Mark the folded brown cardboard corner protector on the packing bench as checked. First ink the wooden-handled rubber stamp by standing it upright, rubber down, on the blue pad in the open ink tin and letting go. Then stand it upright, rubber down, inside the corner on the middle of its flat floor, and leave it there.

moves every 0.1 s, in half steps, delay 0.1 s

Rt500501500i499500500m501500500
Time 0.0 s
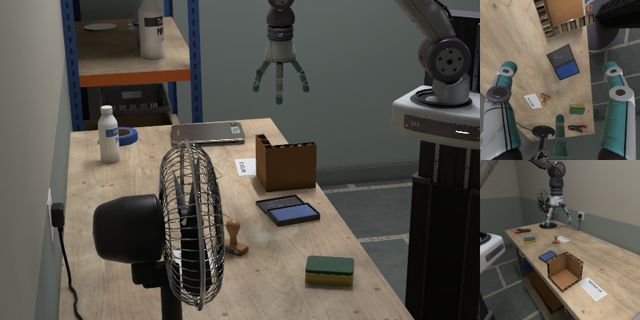C520 R524628708500600500582500443119t500431623i559534623m441534623e576549708

R498506489t500512500i490494500m510494500
R489516472501500503500
R482530450498500506500t500511499i491495499m509495499
R475544432499500509500t500507499i491495499m509495499
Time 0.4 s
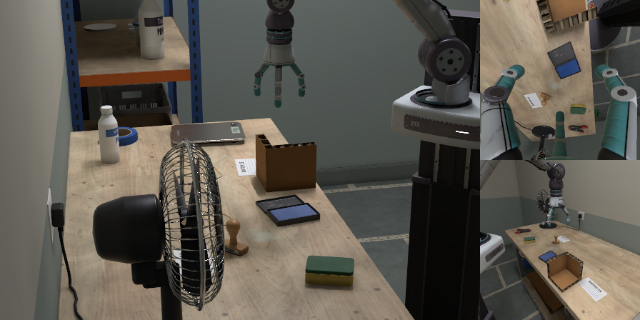C520 R522631704499600500582501443102t500442624i550529624m450529624e575550707

R472550418499500509500t500506500i490494500m510494500
R473550412496502510500t500505500i489494500m511494500
R472550411496502510500t500505500i489494500m511494500
R467552410495502511500t500506500i496498500m504498500
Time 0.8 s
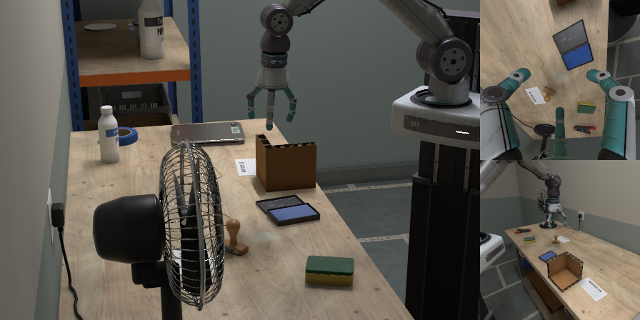C520 R517641687493600499582505442081t500449623i539523623m461523623e570555699

R463554413495504511500t500508500i496497500m504497500
R463554413494506510500t500509500i497498500m503498500
R464554411494508510500t500498500i498499500m502499500
R467554407492508509500t500507500i487492498m513492498
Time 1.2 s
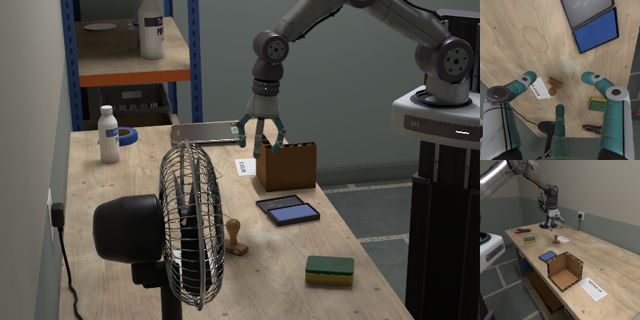C520 R509652669487599495579508440067t500458623i534520623m466520623e564565690

R468554409492508509500t500504500i499499500m501499500
R467554410492510509500t500510499i491495498m509495498
R470548421490510508500t500501500i505503501m495503501
R477540436491508506500
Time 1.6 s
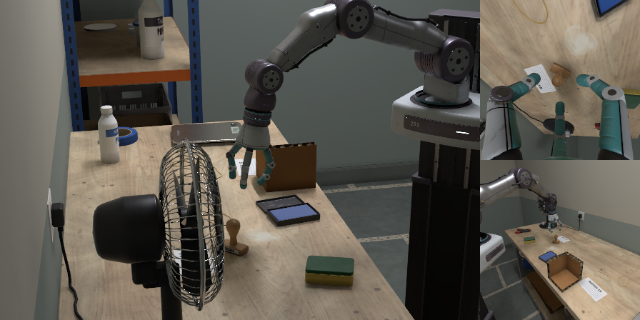C520 R502663651482598491575508434052t500464623i527516622m473516622e559579680

R484526454494504506500
R492514471495502504500t500499500
R497506486
hold
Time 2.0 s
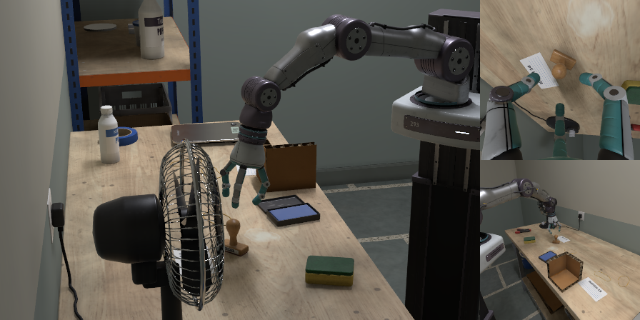C520 R499669642479597488573508432062t500462623i532519623m468519623e557589674

hold
R499498502
hold
R499504502
R494524501499502502500
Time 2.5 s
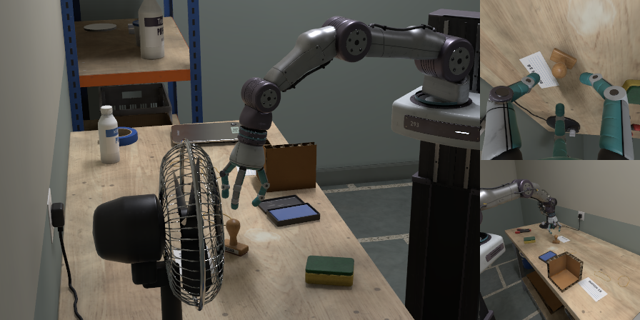C520 R499669641479597488573508432062t500462623i532519623m467519623e557590674

R490546501
R487558501
R487556499
R489540498500500500500
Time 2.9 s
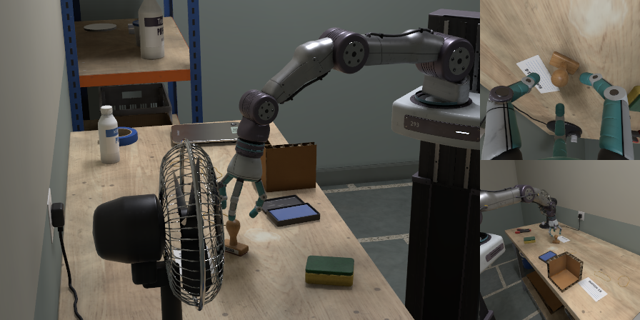C520 R497677641478597488572508431062t500462623i533519623m467519623e555598674

R494524498
hold
R500502500
hold
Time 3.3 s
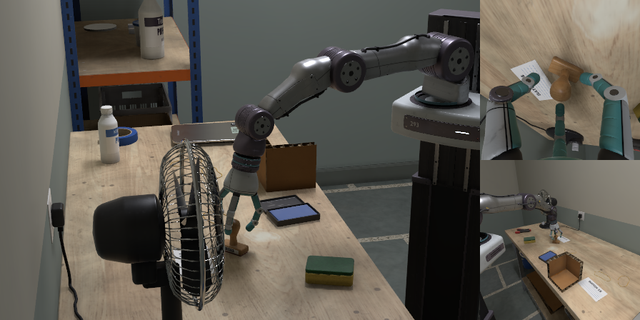C520 R495683641478597488572508431062t500462623i533519623m467519623e555607673

hold
hold
hold
R501496503
hold
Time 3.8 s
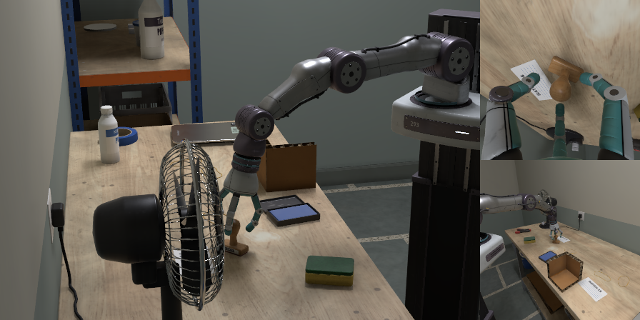C520 R495683640478597488572508431062t500462623i533519623m467519623e555607673

hold
hold
Rt500507500i494496500m506496500
Rt500512500i489494500m511494500
Rt500512500i489494500m511494500
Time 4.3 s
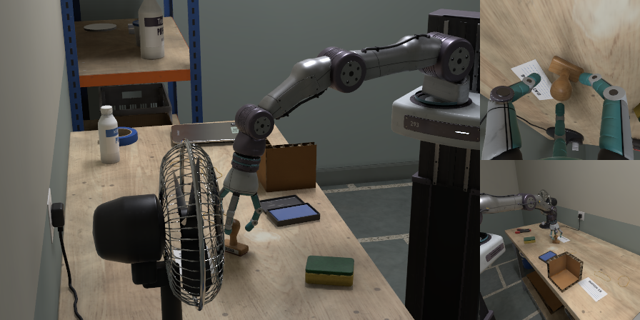C520 R495683641478597488572508431056t500465623i530517624m470517624e555607673

Rt500512500i489494500m511494500
Rt500503500i497498499m503498499
Rt500505498i493496497m507496497
Rt500505500i495497500m505497500
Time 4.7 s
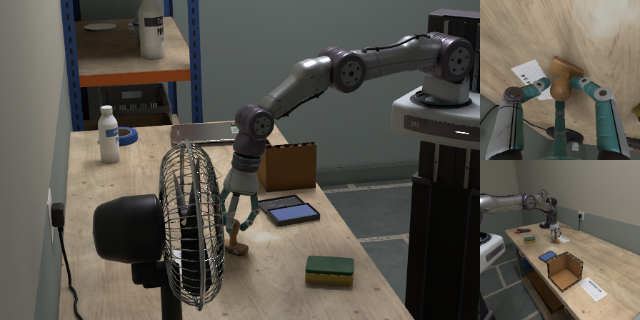C520 R495683641478597488572508431033t500477623i520512623m480512623e555607673

Rt500503499i496498499m504498499
Rt500505499i493496498m507496498
Rt500507497i490495495m509495495
R501496503m509495496
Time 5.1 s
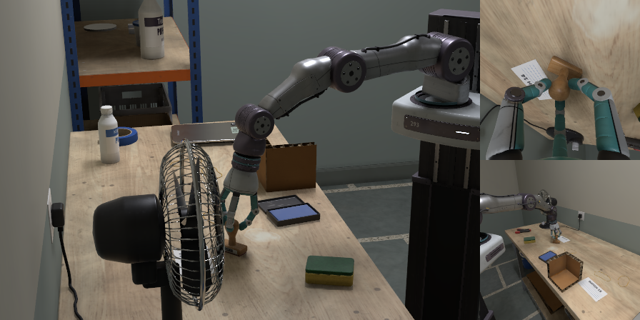C520 R495683641478597488572508431027t500479623i517510623m483510623e555607673

R502482504t500508497m509495496
R506464506500502500500i491495496
R515444517498506499500
R528436534498510499500
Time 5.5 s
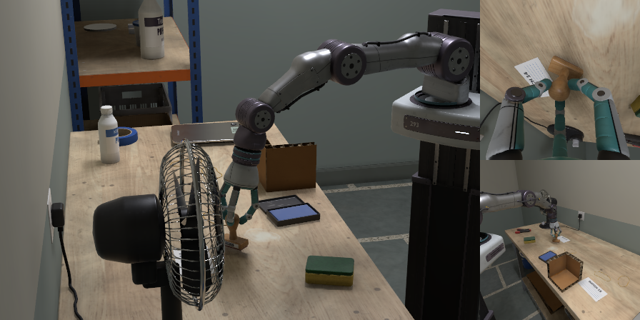C520 R496678641478597488572508431026t500480623i517510622m483510622e555603673

R548452559497518498500
R563478576497524498500
R570494583496528495500
R572500584496530495500
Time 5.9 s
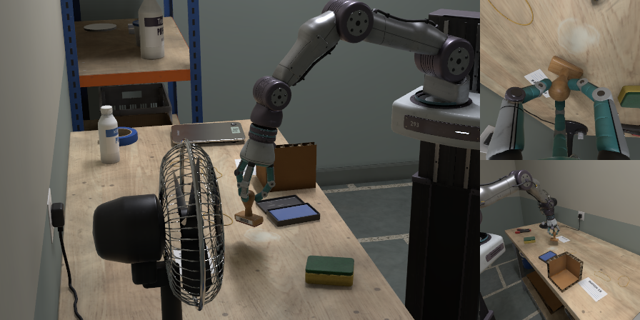C520 R506670653477597489561506421026t500480623i517510622m483510622e558581678

R572502584496532495500
R571502586496532495500
R567504585498532496500
R562506582497532498500
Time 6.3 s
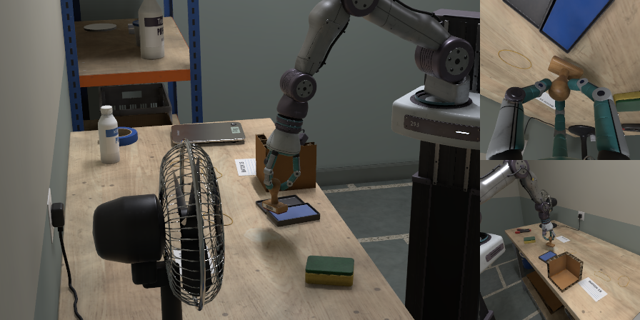C520 R520671670477597491542502409026t500480623i517510622m483510622e562568686

R551510568497528498500
R539514551498520496500
R519518529499512497500
R507516512
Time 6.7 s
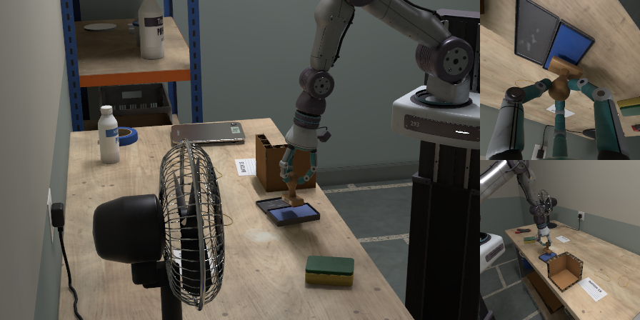C520 R530673682477597493526499403026t500480623i517510622m483510622e563564692

R502510504
hold
hold
R499500502
R501510503
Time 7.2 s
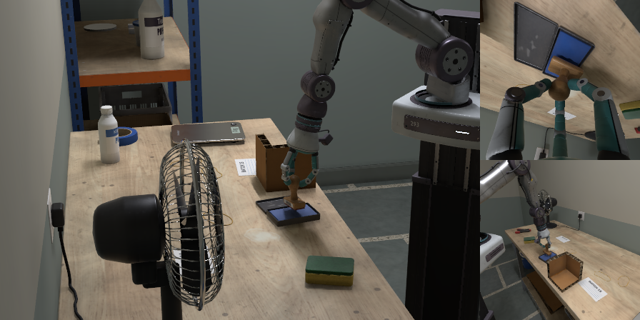C520 R531675683477597493525499403026t500480623i517510622m483510622e562566692

R502520504
R501522503
R499518502
hold
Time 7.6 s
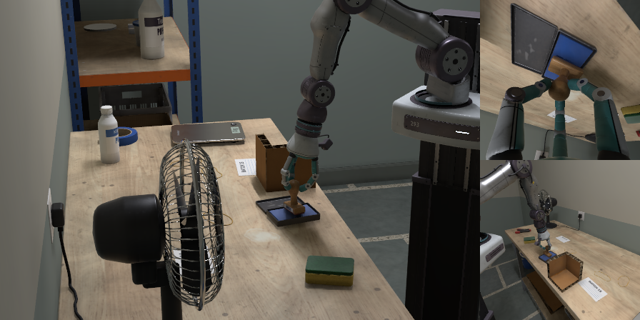C520 R531679683477597493525499403026t500480623i517510622m483510622e560568692

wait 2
Rt500505498i493496497m507496497
Rt500502499i498499499m502499499
R502504501t500499500i501501500m499500500
Rt500497500i503502500m497501500
